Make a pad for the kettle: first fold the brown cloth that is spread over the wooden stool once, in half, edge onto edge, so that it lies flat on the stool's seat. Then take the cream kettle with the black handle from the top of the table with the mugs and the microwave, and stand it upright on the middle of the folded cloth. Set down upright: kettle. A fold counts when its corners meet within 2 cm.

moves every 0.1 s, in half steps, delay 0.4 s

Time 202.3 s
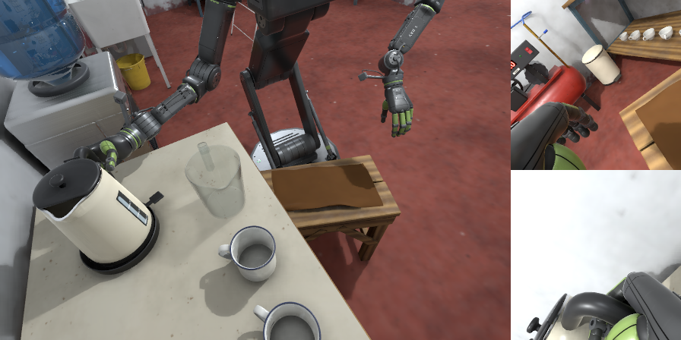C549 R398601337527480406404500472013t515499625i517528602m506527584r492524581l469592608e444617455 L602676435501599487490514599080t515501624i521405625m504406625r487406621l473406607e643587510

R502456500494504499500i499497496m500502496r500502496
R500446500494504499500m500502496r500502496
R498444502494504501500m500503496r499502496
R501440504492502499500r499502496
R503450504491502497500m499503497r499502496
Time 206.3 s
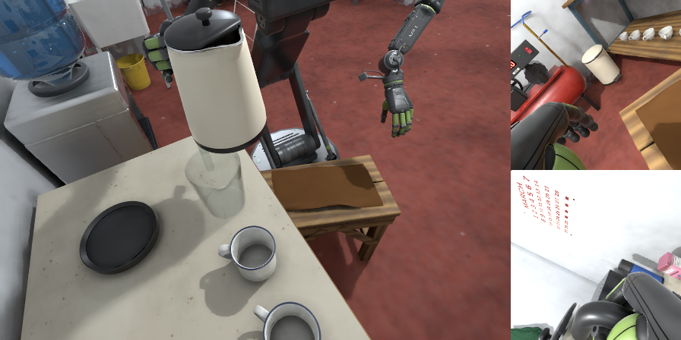C549 R464551365570473434431500427012t515499625i515521593m505532574r492530566l469592608e418601473 L602677435501599487490513599080t515501624i521405625m504406625r487406621l473406607e643587510

R564568541498486498500e554546549
R552578539497488496500e558540561
R541586537497490496500e555532567
R537590538499490496500e554524565
R535590536499490496500e553518560
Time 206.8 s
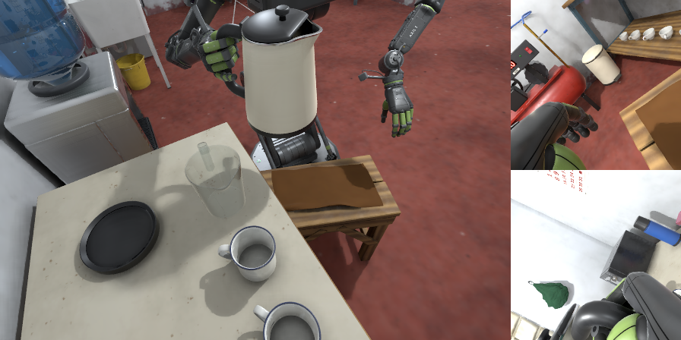C549 R489561376583473452450499414012t515499625i515521593m505532574r492530566l469592608e424606477 L602677435501599487490513599080t515501624i521405625m504406625r487406621l473406607e643587510

R537594538499488496500e552514554
R538604542495488495500e556516553
R535598538497492494500e550512540
R537584538497488494500e541510525
R535590536499490494500e540510519
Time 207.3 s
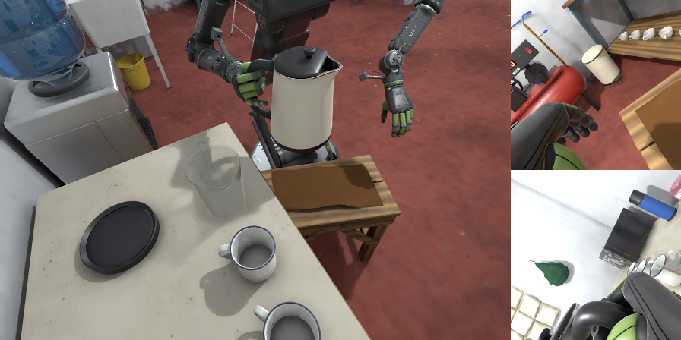C549 R499583384587474459457499410012t515499625i515521593m505532574r492530566l469592608e436613493 L602677435501599487490513599080t515501624i521405625m504406625r487406621l473406607e643587510

R535588534499490494500e537512512
R535588534499488494500e535512504
R535588534499488496500e534514498
R535588536497490496500e526514487
R535588536499490494500e509512472
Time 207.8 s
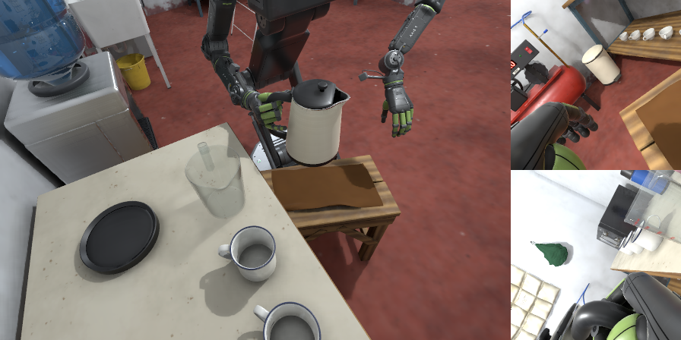C549 R510614395591474468467498406013t515499625i515521593m505532574r492530566l469592608e449616502 L602677435501599487490513599080t515501624i521405625m504406625r487406621l473406607e643587510

R534588532499490494500e509514462
R530590529499490496500e523520459
R525592524499490496500e536520453
R515586516497490494500e540520440
R507578505e540516430
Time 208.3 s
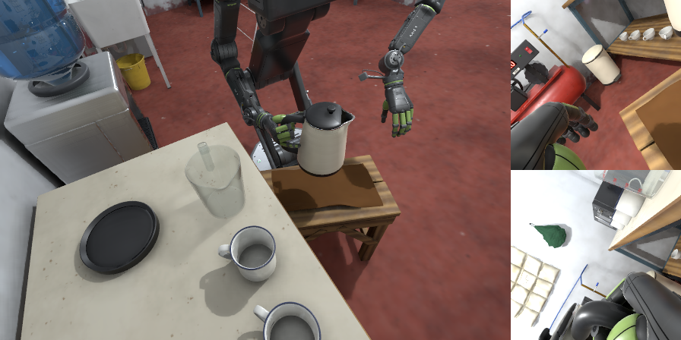C549 R519641405594474477476499403013t515499625i515521593m505532574r492530566l469592608e456620499 L602677435501599487490513599080t515501624i521405625m504406625r487406621l473406607e643587510

R502560500499496496500e535512437
R500538500499496496500e529504448
R500514500e517500469
R500498502499498494500e506498491
Re502498502
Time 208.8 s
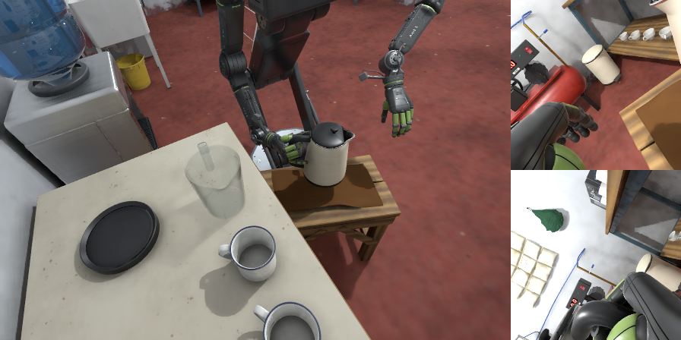C549 R525667410595474484483498401013t515499625i515521593m505532574r492530566l469592608e465626484 L602677435501599487490513599080t515501624i521405625m504406625r487406621l473406607e643587510

hold
hold
hold
R499502492
R498510486
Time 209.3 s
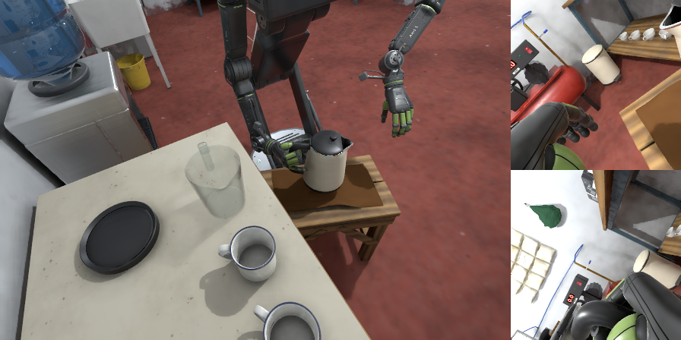C549 R524674410596474486485498401013t515499625i515521593m505532574r492530566l469592608e469627477 L602677435501599487490513599080t515501624i521405625m504406625r487406621l473406607e643587510

R498504490
hold
hold
hold
hold
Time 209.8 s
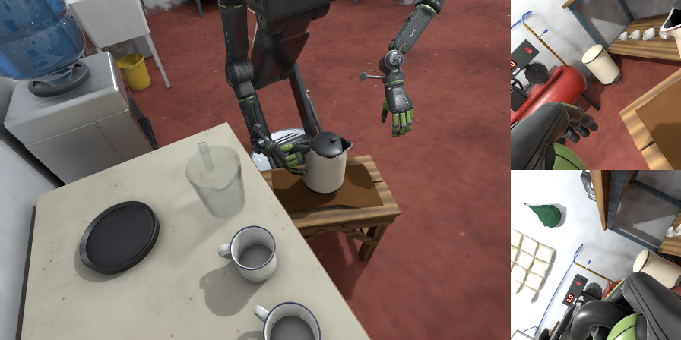C549 R524676408596474486485498401013t515499625i515521593m505532574r492530566l469592608e471627472 L602677435501599487490513599080t515501624i521405625m504406625r487406621l473406607e643587510

hold
R500494500
R497496496
hold
hold
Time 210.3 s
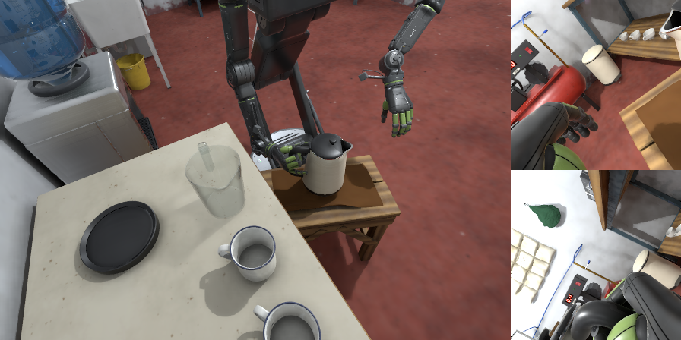C549 R524676408596474486485498401013t515499625i515521593m505532574r492530566l469592608e471627471 L602677435501599487490514599080t515501624i521405625m504406625r487406621l473406607e643587510

hold
R500494502 L498500502
R500504502e498510511 L498508502e500510498
R502516502501500494500e495524515 L498522500e500524498
R500524502503500493500e498530511 L498530502e498532500
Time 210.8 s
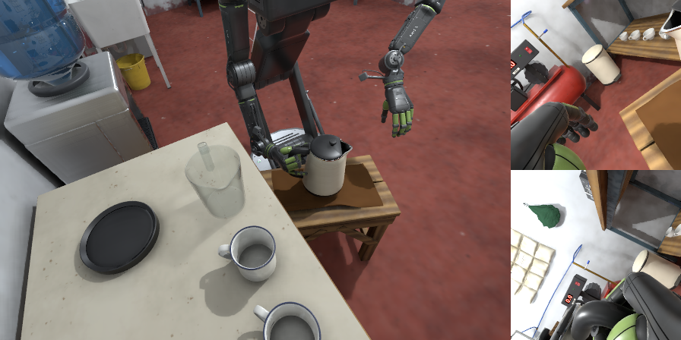C549 R524676407596474486485498401013t515499625i515521593m505532574r492530566l469592608e472627470 L602677435501599487490513599080t515501624i521405625m504406625r487406621l473406607e643587510

R500518500e504520497 L500522502e498526500
R500506500501500494500e505508493 L500510500
R500494500e504500497
Re504498499
hold
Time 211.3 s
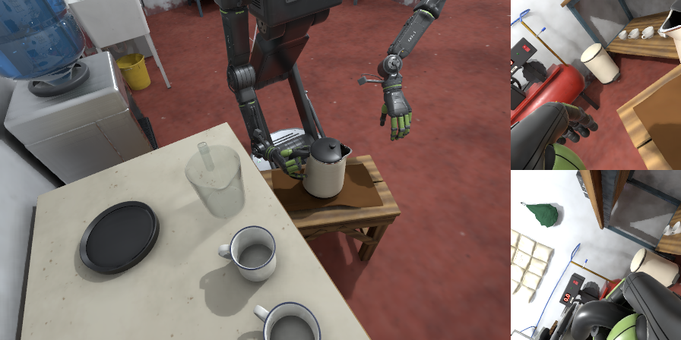C549 R524681407595474486485499401013t515499625i515521593m505532574r492530566l469592608e471632471 L602681435501599487490513599080t515501624i521405625m504406625r487406621l473406607e643592510

R500492502501500494500
hold
hold
hold
R500494502
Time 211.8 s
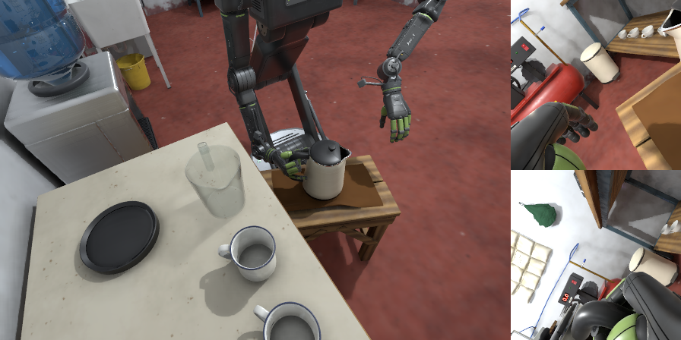C549 R524683407595473486485500401013t515499625i515521593m505532574r492530566l469592608e471633470 L602683435501599487490513599080t515501624i521405625m504406625r487406621l473406607e643594510

R500496502 L498500502
R500496500e502504500 L498502502
R500496500 L500502502
R500496502 L500502502
R500496502e500504502 L498502500
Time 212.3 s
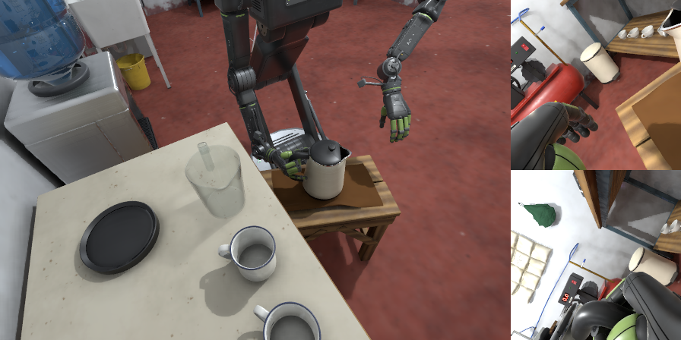C549 R524683407595473485485500401013t515499625i515521593m505532574r492530566l469592608e472633470 L602683435501599487490513599080t515501624i521405625m504406625r487406621l473406607e643594510

R500498500e499508504 L498506500
R500500502e500508502 L498504502
R500498502e502506500 L500504502
R500500502e504506499 L500506502
R500502500e504508499 L498506500
